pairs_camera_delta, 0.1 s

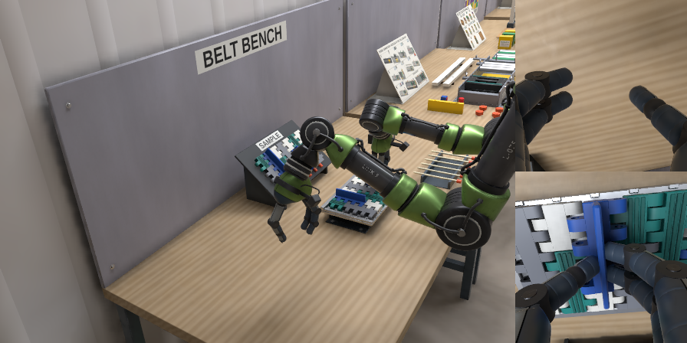R 397 9 1515, 7 90 44, -58 40 -71, 0, tips 0 -8 145, 12 10 146, -12 9 146. L 87 138 1094, 8 89 45, -86 29 -41, 50, tips 0 34 146, 12 -33 147, -12 -33 147. Base. Camera 1641, -8 -89 -45

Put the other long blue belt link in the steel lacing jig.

R: position x=+1 y=+8 z=+4 rotation rx=+0.0 ry=+0.0 rz=+0.1 grip=-1 thumb thumb_x=+0 thumb_y=+14 thumb_z=-6 index index_x=+0 index_y=-13 index_z=-6 middle middle_x=+0 middle_y=-13 middle_z=-6 | L: position x=+0 y=+0 z=+0 grip=-1 thumb thumb_x=+0 thumb_y=+0 thumb_z=+0 index index_x=+0 index_y=+0 index_z=+0 middle middle_x=+0 middle_y=+0 middle_z=+0 | base forward=+0 left=+0 turn_left=+0.0
